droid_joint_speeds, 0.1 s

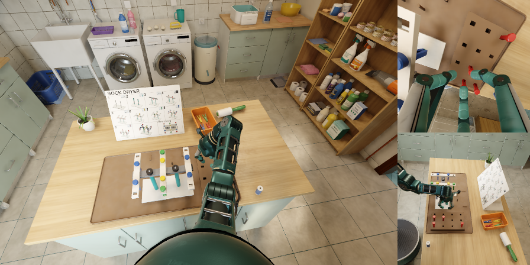R joints 9 36 70 42 -111 89, 557 -5 1025, 0 0 -100, 10 -100 0, 33, tips 0 -25 152, 21 12 152, -21 12 152. Torso joints 842. Base. Head 5 49. Camera 108 6 1735, 66 5 -75, 8 -100 0

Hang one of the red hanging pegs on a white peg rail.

[0.16, 0.18, -0.96, -0.35, 0.12, -1.17, 0.78, 0.000, 0.000, 0.000, 0.000, 0.000, 0.000, 0.000, 0.000, 0.000, 0.000, 0.000, 0.000, 0.00, 0.00, 0.00]
